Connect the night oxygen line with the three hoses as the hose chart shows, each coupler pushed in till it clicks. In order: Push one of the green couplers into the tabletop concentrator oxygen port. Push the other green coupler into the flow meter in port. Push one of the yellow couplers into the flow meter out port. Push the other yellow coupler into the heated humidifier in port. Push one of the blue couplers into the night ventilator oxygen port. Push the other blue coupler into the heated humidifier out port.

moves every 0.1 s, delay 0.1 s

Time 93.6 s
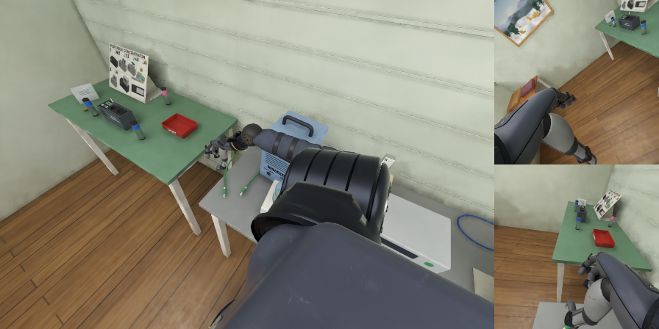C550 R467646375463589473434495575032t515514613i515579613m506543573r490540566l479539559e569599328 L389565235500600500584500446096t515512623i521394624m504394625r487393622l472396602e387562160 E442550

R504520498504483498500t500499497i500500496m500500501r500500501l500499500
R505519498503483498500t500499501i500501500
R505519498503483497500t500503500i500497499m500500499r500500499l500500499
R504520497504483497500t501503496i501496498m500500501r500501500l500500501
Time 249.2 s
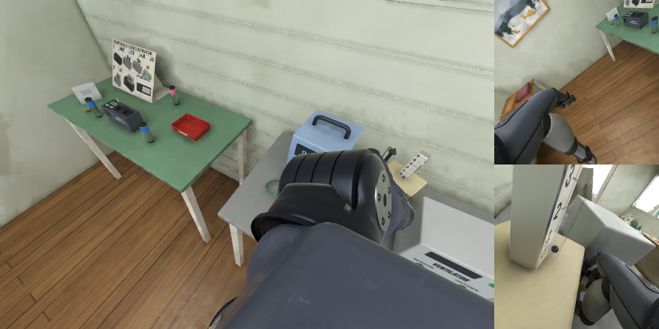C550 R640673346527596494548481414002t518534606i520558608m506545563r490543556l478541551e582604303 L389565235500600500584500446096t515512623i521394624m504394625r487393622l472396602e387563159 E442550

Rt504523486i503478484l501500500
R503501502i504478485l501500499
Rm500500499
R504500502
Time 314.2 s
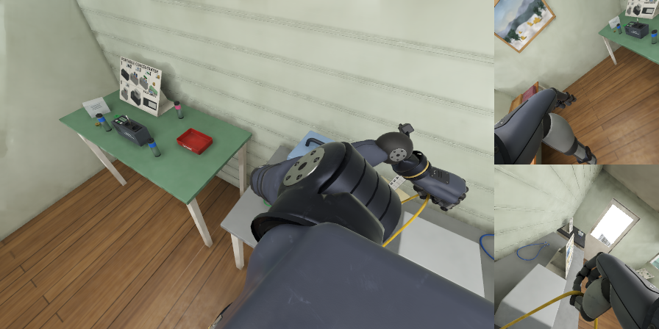C550 R622613313537592489579463451000t517541607i519550608m507545563r489543556l478542551e513613331 L389565235500600500584500446096t515512623i521394624m504394625r487393622l472396602e387563159 E442550

R499500494502500503500
R499500494502499503500
R498500494501499503500
R498500494501500503500
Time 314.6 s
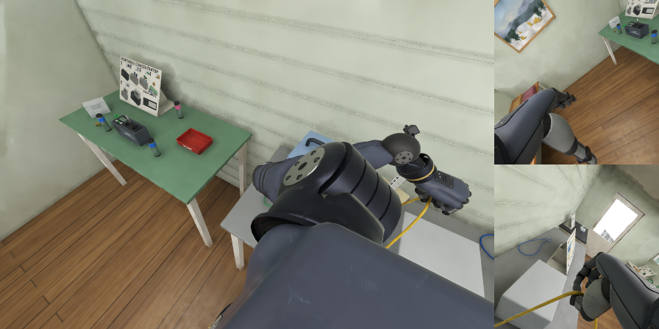C550 R622613311533594491581468450000t517541607i519550608m507545563r489543556l478542551e514612333 L389565235500600500584500446096t515512623i521394624m504394625r487393622l472396602e387563159 E442550

R498500495501500504500
R499499495501499503500
R499499494502499503500
R498499493502500503500
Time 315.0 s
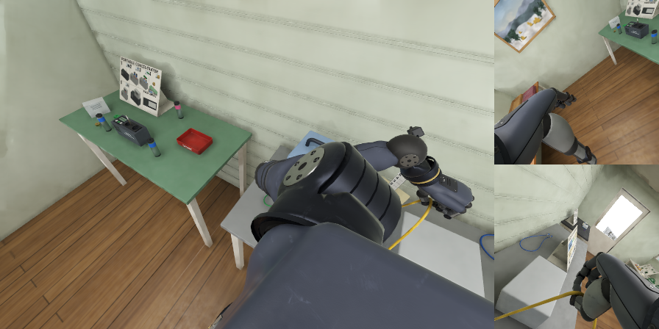C550 R621614309528596493582472451000t517541607i519550608m507545563r489543556l478542551e516612334 L389565235500600500584500446096t515512623i521394624m504394625r487393622l472396602e387563159 E442550

R498499493501500503500
R499499494501500503500
R499498494502500503500
R498498493502499503500
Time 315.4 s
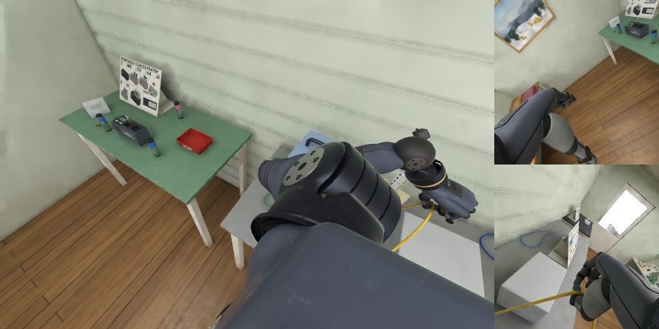C550 R620614307524597494583476450000t517541607i519550608m507545563r489543556l478542551e519611335 L389565235500600500584500446096t515512623i521394624m504394625r487393622l472396602e387563159 E442550

R498499493501499503500
R500498501500500499500
hold
hold
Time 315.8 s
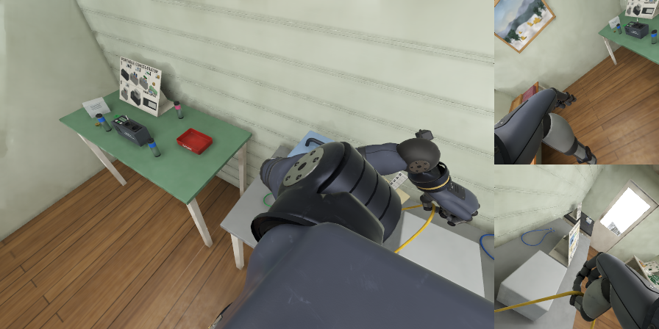C550 R620615306523597495584478450000t517541607i519550608m507545563r489543556l478542551e520610336 L389565235500600500584500446096t515512623i521394624m504394625r487393622l472396602e386563159 E442550

R499498499500500500500
hold
hold
R499499499
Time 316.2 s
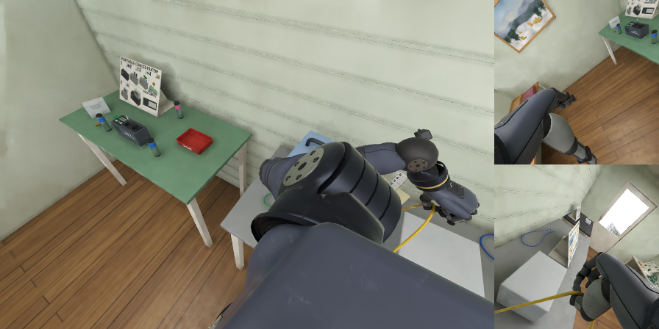C550 R620614306523597495584477450000t517541607i519550608m507545563r489543556l478542551e519610335 L389565235500600500584500446096t515512623i521394624m504394625r487393622l472396602e387563159 E442550

hold
hold
hold
hold
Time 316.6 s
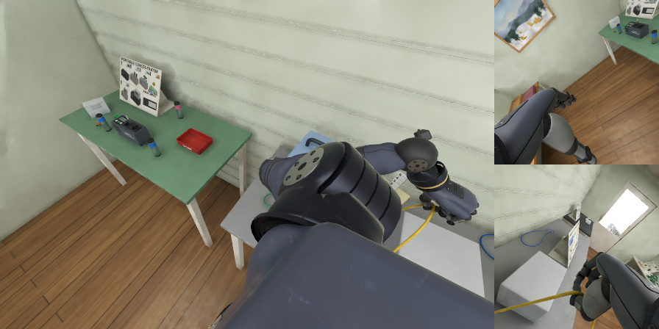C550 R620615306523597495584477450000t517541607i519550608m507545563r489543556l478542551e519610335 L389565235500600500584500446096t515512623i521394624m504394625r487393622l472396602e387563159 E442550

hold
hold
hold
hold
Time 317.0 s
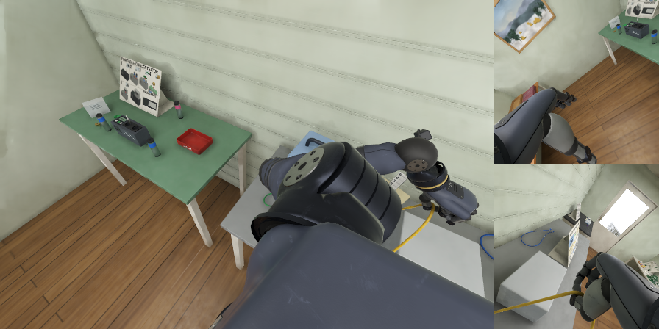C550 R620615306523597495584477450000t517541607i519550608m507545563r489543556l478542551e519610335 L389565235500600500584500446096t515512623i521394624m504394625r487393622l472396602e387563159 E442550

hold
hold
hold
hold
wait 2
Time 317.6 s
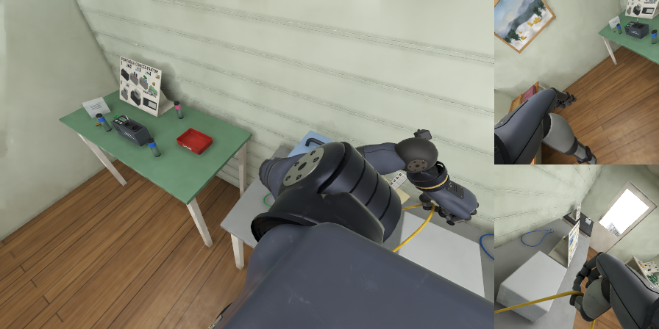C550 R620615306523597495584477450000t517541607i519550608m507545563r489543556l478542551e519610335 L389565235500600500584500446096t515512623i521394624m504394625r487393622l472396602e387563159 E442550

hold
hold
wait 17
R499497498
R500497496
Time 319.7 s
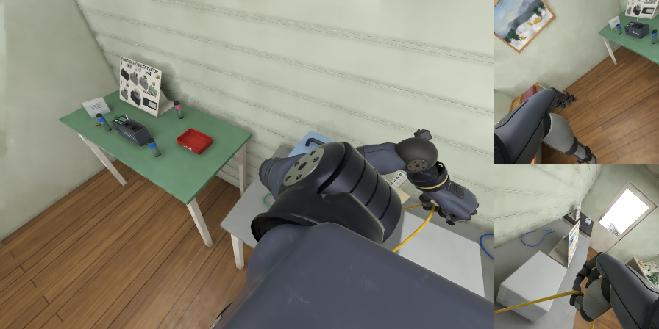C550 R620615306523597495584477450000t517541607i519550608m507545563r489543556l478542551e519610335 L389565235500600500584500446096t515512623i521394624m504394625r487393622l472396602e387563159 E442550

R500497494501499501500
R500497494
R500497493
R499497492501499501500
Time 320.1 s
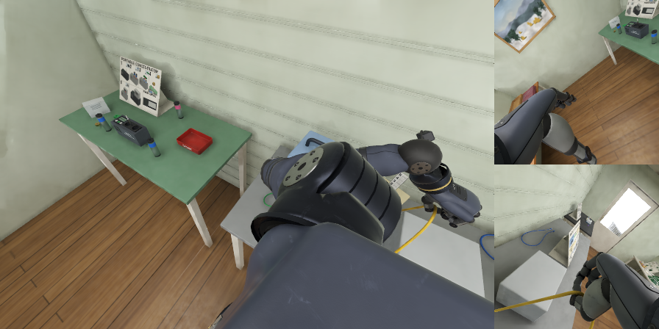C550 R620614305522597496584478451000t517541607i519550608m507545563r489543556l478542551e521610335 L389565235500600500584500446096t515512623i521394624m504394625r487393622l472396602e387563159 E442550

R499496492
R500496493
R500497493501500501500
R500497493
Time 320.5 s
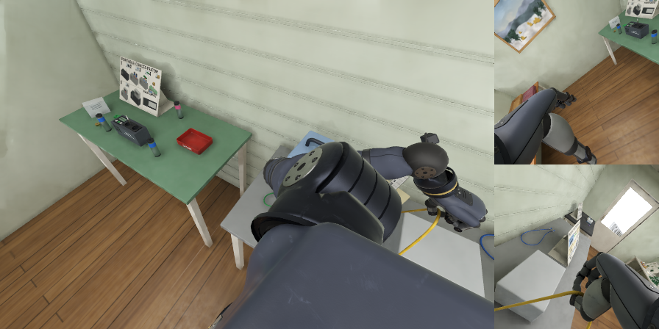C550 R621614302522598496585479451000t517541607i519550608m507545563r489543556l478542551e523610335 L389565235500600500584500446096t515512623i521394624m504394625r487393622l472396602e387563159 E442550

R499496492501499501500
R499496491501499501500
R499495491501499501500
R500495492501499501500
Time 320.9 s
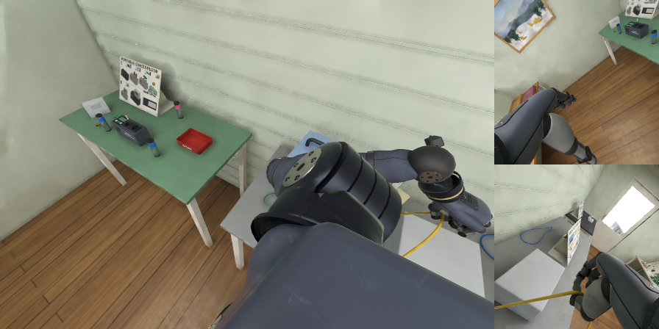C550 R621614299520598497586481452000t517541607i519550608m507545563r489543556l478542551e525610335 L389565235500600500584500446096t515512623i521394624m504394625r487393622l472396602e386563159 E442550

R499495493
R499496493501500501500
R500496493501499501500
R500496493501499501500
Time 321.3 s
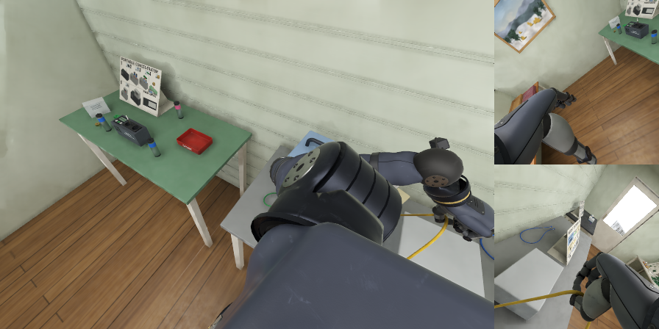C550 R621613297519598497586482452000t517541607i519550608m507545563r489543556l478542551e527610336 L389565235500600500584500446096t515512623i521394624m504394625r487393622l472396602e387563159 E442550

R500497492501499502500
R500497493
R500497494
R500497494501500501500
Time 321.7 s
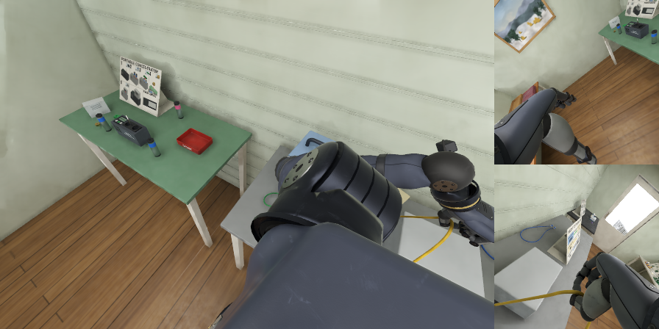C550 R621612294517599499587484453000t517541607i519550608m507545563r489543556l478542551e531610336 L389565235500600500584500446096t515512623i521394624m504394625r487393622l472396602e387563159 E442550

R500497493
R500497493501499501500
R501497494501499501500
R501497494501499501500
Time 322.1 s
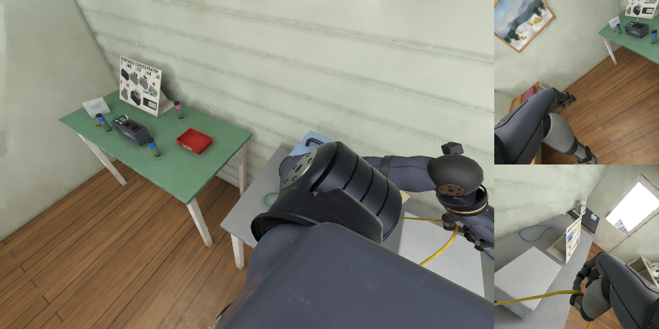C550 R622612292516599500587486454000t517541607i519550608m507545563r489543556l478542551e534609336 L389565235500600500584500446096t515512623i521394624m504394625r487393622l472396602e387563159 E442550

R500498494
R500497494501499501500
R501497494
R501497493500500501500
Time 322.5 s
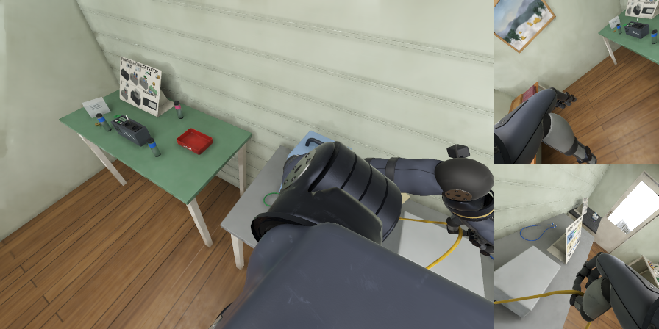C550 R622611290515599501588487455000t517541607i519550608m507545563r489543556l478542551e537608336 L389565235500600500584500446096t515512623i521394624m504394625r487393622l472396602e387563159 E442550

R500497493500499502500
R501497494
R501497493
R501497493501500501500
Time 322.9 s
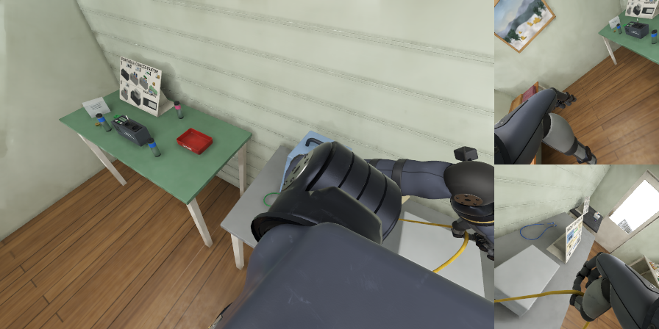C550 R623610287513599501589489455000t517541607i519550608m507545563r489543556l478542551e541608336 L389565235500600500584500446096t515512623i521394624m504394625r487393622l472396602e387563159 E442550

R501497495501499501500
R502495501502497499500e507474522
R503494502502497499500e508447541
R501496495500499500500e514433542
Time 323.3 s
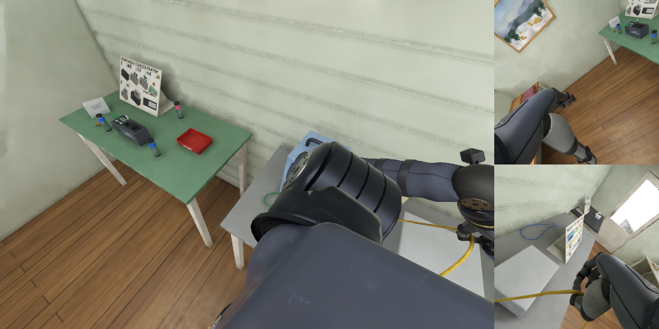C550 R623609286513599503590489457000t517541607i519550608m507545563r489543556l478542551e544603340 L389565235500600500584500446096t515512623i521394624m504394625r487393622l472396602e387563159 E442550

R499499487499501501500e518440529
R499499486e516464513
R501497490
R502496493e509490501
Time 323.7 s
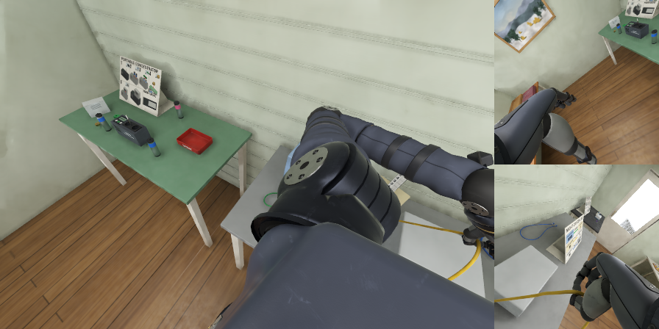C550 R624609282512599502590490457000t517541607i519550608m507545563r489543556l478542551e551579352 L389565235500600500584500446096t515512623i521394624m504394625r487393622l472396602e387563159 E442550

R501496495500499500500
R500497495e509489501
R501496494
R501496494500499500500
